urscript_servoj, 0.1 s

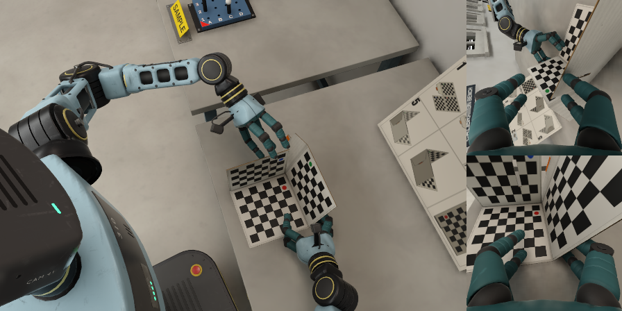R joints 28 38 -56 96 85 -37 38, 463 -7 30, 23 80 -55, 97 -26 3, 58, tips 19 -37 131, 19 37 132, -19 36 131, -19 -37 131. L joints 10 53 -16 112 102 -62 -56, 452 146 169, 21 -84 -51, -12 49 -86, 56, tips 19 36 132, 19 -37 131, -19 -37 131, -19 37 131. Torso joints 767. Base. Camera 236 -164 938, 15 40 -91, 89 -44 -4
servoj([0.4813, 0.6606, -0.9801, 1.6722, 1.4754, -0.6432, 0.6551]) # right
rq_move(123) # right
set_thumb([0.019, -0.037, 0.131]) # right
set_index([0.019, 0.037, 0.132]) # right
set_middle([-0.019, 0.036, 0.131]) # right
set_ring([-0.019, -0.037, 0.131]) # right
servoj([0.1806, 0.9271, -0.2840, 1.9586, 1.7790, -1.0746, -0.9841]) # left
rq_move(127) # left
set_thumb([0.019, 0.036, 0.132]) # left
set_index([0.019, -0.037, 0.131]) # left
set_middle([-0.019, -0.037, 0.131]) # left
set_ring([-0.019, 0.037, 0.131]) # left
set_torso([0.767])
set_base([0.000, 0.000, 0.0000])

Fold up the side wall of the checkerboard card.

servoj([0.4718, 0.6526, -0.9880, 1.6617, 1.4507, -0.6187, 0.6441]) # right
rq_move(127) # right
set_index([0.019, 0.036, 0.131]) # right
set_middle([-0.019, 0.037, 0.131]) # right
set_ring([-0.019, -0.037, 0.132]) # right
servoj([0.2269, 0.8438, -0.4239, 2.0089, 1.6237, -0.9892, -0.8748]) # left
rq_move(121) # left
set_thumb([0.019, 0.038, 0.131]) # left
set_torso([0.766])
set_base([0.000, 0.000, 0.0002])
